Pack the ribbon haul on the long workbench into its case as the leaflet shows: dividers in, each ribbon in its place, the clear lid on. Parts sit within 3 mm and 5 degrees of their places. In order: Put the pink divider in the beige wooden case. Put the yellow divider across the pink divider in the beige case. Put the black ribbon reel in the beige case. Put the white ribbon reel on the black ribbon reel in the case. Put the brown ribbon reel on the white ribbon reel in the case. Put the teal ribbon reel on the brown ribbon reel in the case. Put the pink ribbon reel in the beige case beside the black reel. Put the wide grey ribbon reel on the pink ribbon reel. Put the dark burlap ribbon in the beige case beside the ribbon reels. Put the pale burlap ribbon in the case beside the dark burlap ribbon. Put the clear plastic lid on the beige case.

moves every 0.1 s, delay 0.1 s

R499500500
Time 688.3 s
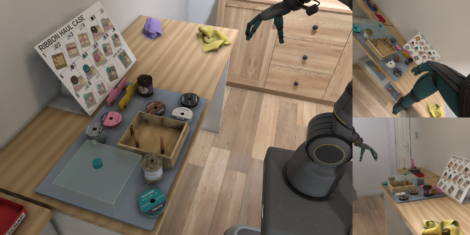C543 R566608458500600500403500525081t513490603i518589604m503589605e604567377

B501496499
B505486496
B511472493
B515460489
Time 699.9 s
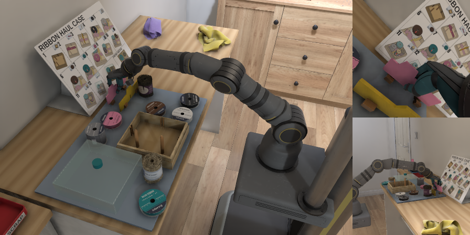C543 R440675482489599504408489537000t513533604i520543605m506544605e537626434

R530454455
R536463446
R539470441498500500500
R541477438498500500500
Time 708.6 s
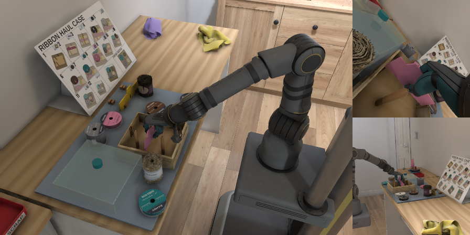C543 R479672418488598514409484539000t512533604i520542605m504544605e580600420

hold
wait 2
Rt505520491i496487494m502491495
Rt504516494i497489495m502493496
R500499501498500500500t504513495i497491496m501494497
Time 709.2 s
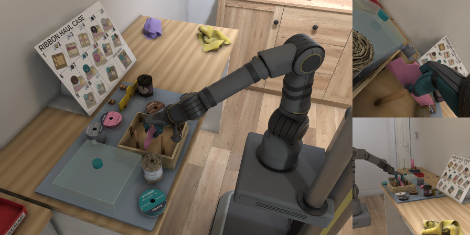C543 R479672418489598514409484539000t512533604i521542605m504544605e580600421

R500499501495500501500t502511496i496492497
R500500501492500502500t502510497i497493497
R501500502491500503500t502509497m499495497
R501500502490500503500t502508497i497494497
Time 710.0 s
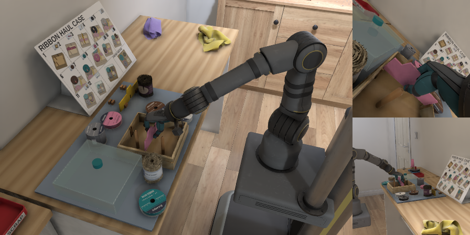C543 R479672418484599500410486541000t512531604i519543605m505545605e583600424

Rm500497498
hold
Rt502506498
hold
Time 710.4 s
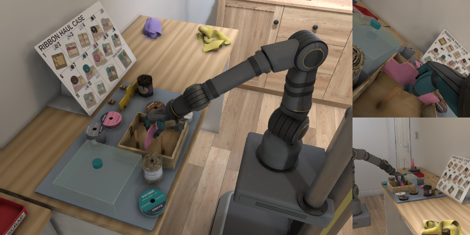C543 R479672418482598493410487542000t513532604i520543606m505545605e584600425

hold
R500499501t502513495i497491496m499493497
R500498501501500500500t504523490i496486493m499488494
R500498501502500499500t505527487i495484492m499486493
R501497501503500499500i496484492
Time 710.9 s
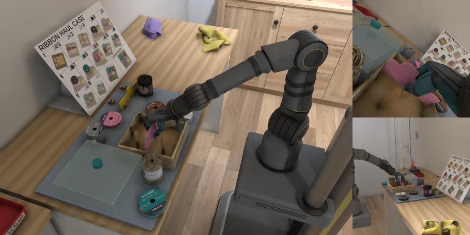C543 R479672418483598494410487542000t512532604i519542605m506544605e584600425

R501498500t505527486
R500498500502499499500
R500498500502499500500
R500499500502500500500
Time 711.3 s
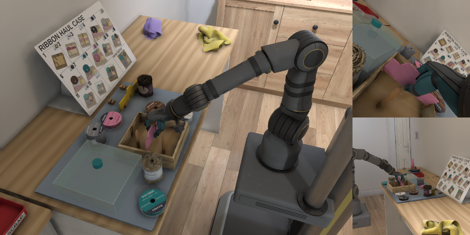C543 R480672418484599496410487541000t512532604i520542605m504544605e584600425

R500499500502500500500
R500499501502500499500
R499499501502500499500
R499499501502501499500
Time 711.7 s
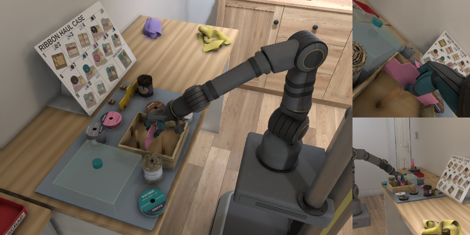C543 R480672418484599499410486540000t512532604i520542605m504544605e583600424

hold
R500500500502500499500
R500502500503500499500
R500504500504500499500
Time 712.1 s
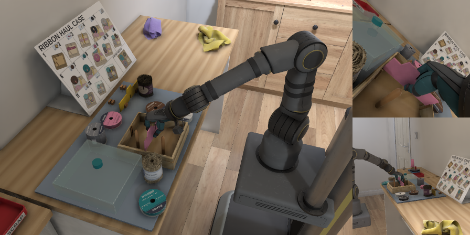C543 R479672418485599501410486541000t512533604i520542605m504544605e583600424

R500506499
R500507499503500499500
R499507500503500499500
R499508500
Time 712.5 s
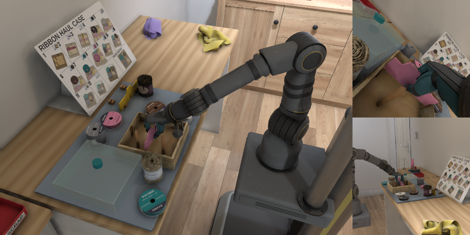C543 R479673418486599504410485540000t512533604i520542605m504544605e582600423

R500508500
R500508500
R500508500
R499497501
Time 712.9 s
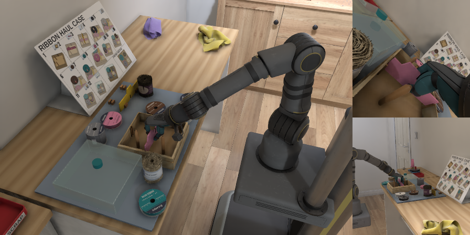C543 R479676418486599506410485540000t512533604i520542605m504544605e581600421

hold
hold
hold
R500499500
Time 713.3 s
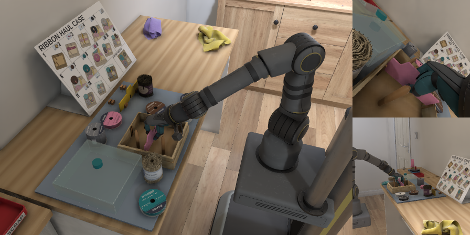C543 R479675418486599506410485540000t512533604i520542605m504544605e581600421

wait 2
R500499500501500499500
hold
R500499500502500499500
R500500500502500499500
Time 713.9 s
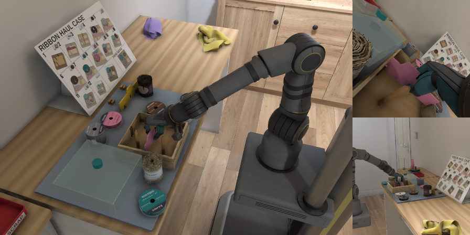C543 R479675418487599507410485540000t512533604i520542605m504544605e581600421

R500502500502500499500
R500504500
R500506500
R500507501
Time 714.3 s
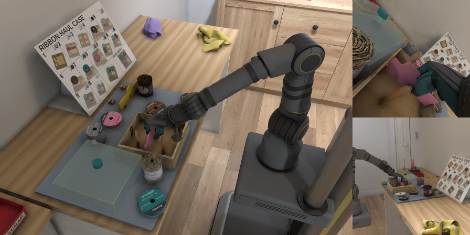C543 R479675418488599509409486540000t512533604i520542605m504544605e580600421

R500507501t505526487i495483491
R500507501
R500507501
R500507501
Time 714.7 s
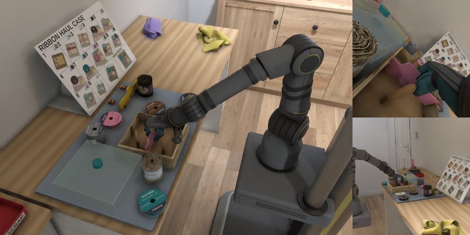C543 R479677418488599509409486540000t512533604i519542605m504544605e579600420

R500507501
R500507501
hold
hold
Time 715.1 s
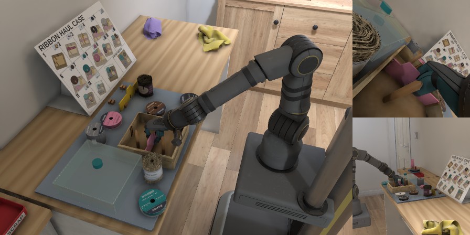C543 R479679418488599509409486540000t512533604i519542605m504544605e578601419

R500501500
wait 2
Rt505523489i496484492m500488493
R500500501t502511496i499493497m500494497
Rt500499500i499500500m499500500
Ri499501500m500501500
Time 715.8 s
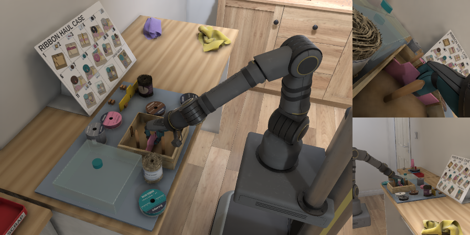C543 R479680418488599509409486540000t512532604i520543605m504545606e578601419

Rt500499500i499502500m500502500
Rt500498500i500503500m500502500
Rt500496500i500504500m500504500
R499497500t501491500i500510500m500508500
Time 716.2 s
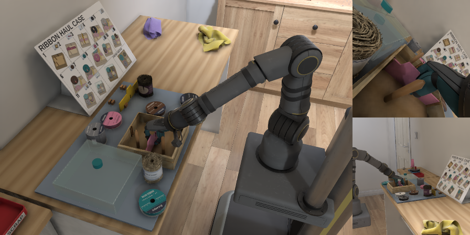C543 R480680418488599509409486540004t511530604i519546606m504547606e578601419

R499488500t501490500m501507499
R499476501
R499465503t501499501i501502500m501502500
R497458507t500500501i501503499m501503500
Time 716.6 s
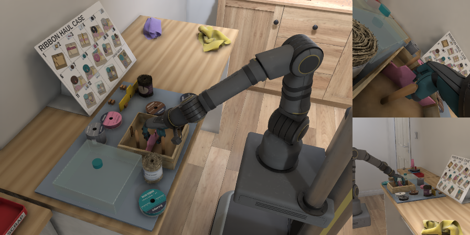C543 R479676418488599509409485540022t512521604i519555606m505555605e579601420

R491457519
R484459533499500500500i500502500
R477466546499499499500m500501500
R472473554
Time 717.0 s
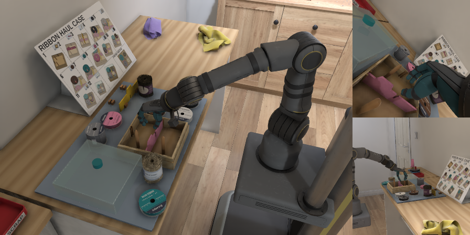C543 R476663424488599508409486540024t512521605i520557605m506557605e582600423

R469480559499499500500
R468485561499499500500
R468490563498499500500
R468494563
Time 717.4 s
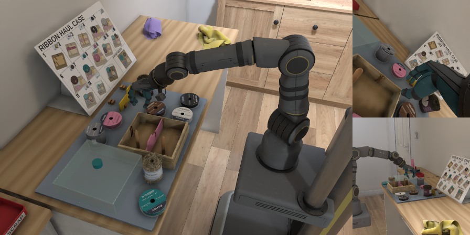C543 R467657442489599507409488539024t512521605i520557605m506557605e575601420

R468499563499498500500
R468505562499498500500
R470512559
R473518553498499501500
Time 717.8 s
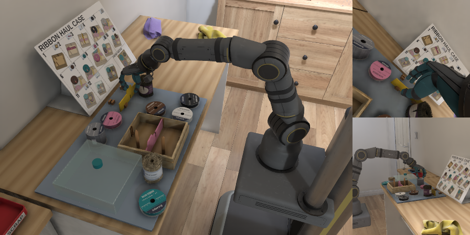C543 R457656461490599505408489538024t512521605i520557605m506557605e561606421

R480522541
R487523528499499501500
R493518515
hold
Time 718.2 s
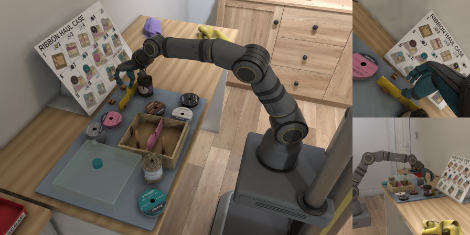C543 R451663474490599504408489537024t512521605i520557605m506557605e551612428

R499504503500500500500
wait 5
R500500500
R500500499
hold
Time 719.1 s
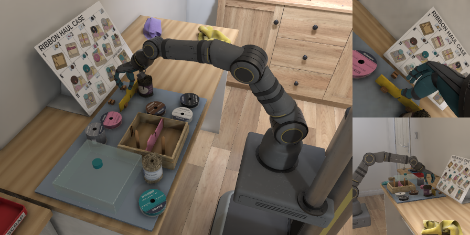C543 R451665475490599504408489537024t512521605i520557605m506557605e549613429

hold
hold
R500510501
R499522501
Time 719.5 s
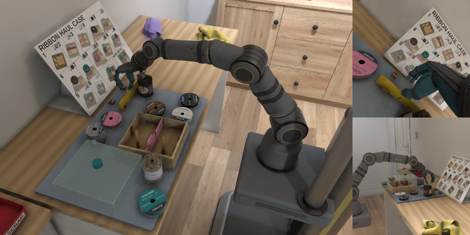C543 R451665475490599504408489537024t512521605i520557605m506557605e549613429

R499533501
R500537500
R500534501
R501529500t500505499i500497500m500498500
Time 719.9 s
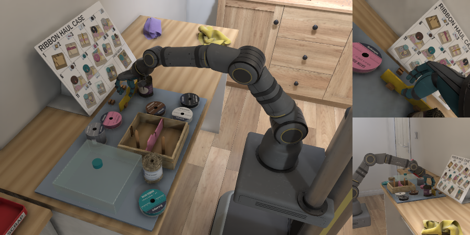C543 R451674475490599504408489537024t512521605i520557605m506557605e548614429

R500519500t500507499i500495500m500495500
R500511500i500495500
Rt500504500i500495500m500495500
Rt500503500i500495500m500495500
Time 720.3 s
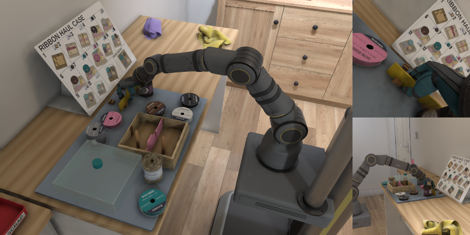C543 R451680475490599504408489537014t512526604i520553605m506554605e547615430

Rt500503500i500495500m500495500
Rt500504500i500494500m500495500
Rt500504500i500494500m500495500
Rt500504500i500494500m500495500
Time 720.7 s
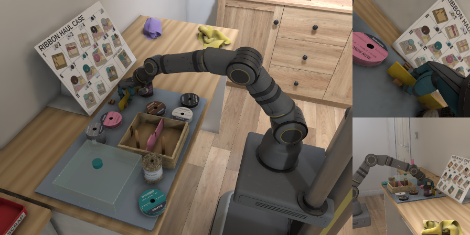C543 R451681475490599504408489537004t513531604i520546606m506547605e547615430

Rt501504499i499497499m500498499
Rt502516493i498492496m499494496
Rt503526487i497488494m499489493
Rt504529484i497487493m499488493
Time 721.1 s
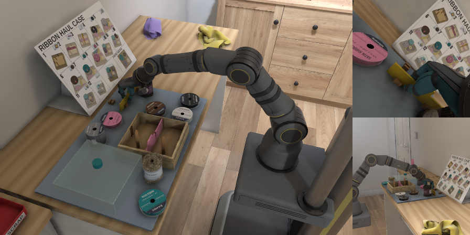C543 R450681475490599504408489537000t513532604i520543606m506544604e547615430

Rt504530484i495486493m498487493
hold
Ri498485492
hold
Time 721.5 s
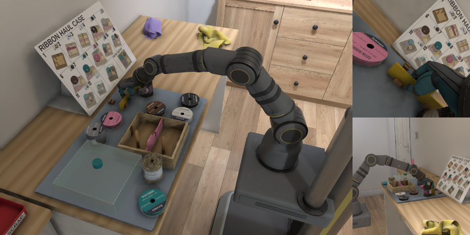C543 R451681475490599504408489537000t512533604i521542606m504544605e547615430

hold
R501488500500499500500
R502476499500497500500
R504465495500491500500
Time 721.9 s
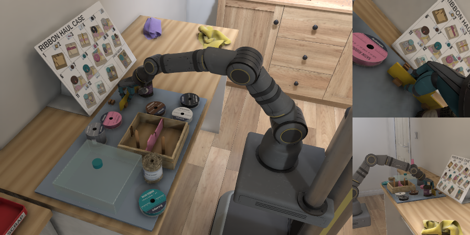C543 R451679474490599504408489537000t512533604i520543605m504544605e547615430

R508461490499485500500e516489504
R512463484499479500500
R515469479499476499500
R518475475499474499500
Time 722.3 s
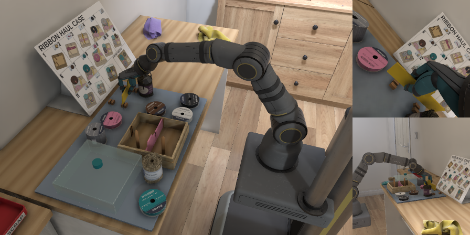C543 R453668471489599502403489522000t512533604i520542605m504544605e551612431

R519479472499474499500
R520483470499474499500
R521487469499474499500
R522489468499473499500
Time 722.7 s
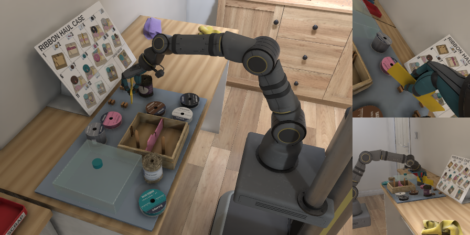C543 R459662462491600499401490494000t512533604i520542605m504544605e558608432

R522491468499473500500
R522493468499474500500
R523495468499474499500
R523496467499474499500
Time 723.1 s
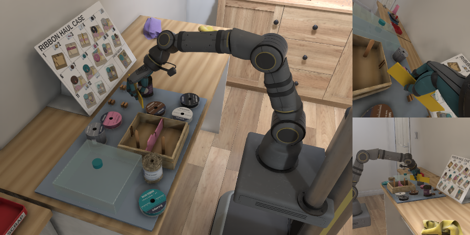C543 R465660453491600496405491470000t512533604i520542605m504544605e563606432

R523497467498474498500
R522498467498474499500
R522500467499474499500
R522501467499473499500
